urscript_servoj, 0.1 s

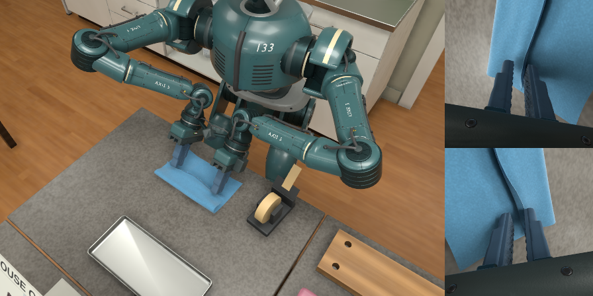R joints 103 19 -119 137 51 -88 44, 359 -86 25, 58 -9 -81, 80 -15 59, 14. L joints 91 30 -108 135 41 -83 13, 386 62 27, 58 -11 -81, -79 14 -59, 14. Torso joints 294. Base. Camera 848 338 877, -55 -30 -78, -47 88 -1
servoj([1.7906, 0.3400, -2.0761, 2.3941, 0.8968, -1.5346, 0.7701]) # right
rq_move(223) # right
servoj([1.5846, 0.5320, -1.8924, 2.3624, 0.7151, -1.4465, 0.2251]) # left
rq_move(223) # left
set_torso([0.294])
set_base([0.000, 0.000, 0.0000])

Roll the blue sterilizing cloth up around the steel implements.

servoj([1.7889, 0.3415, -2.0677, 2.3916, 0.9174, -1.5274, 0.7607]) # right
servoj([1.5897, 0.5326, -1.8820, 2.3556, 0.7530, -1.4412, 0.2097]) # left
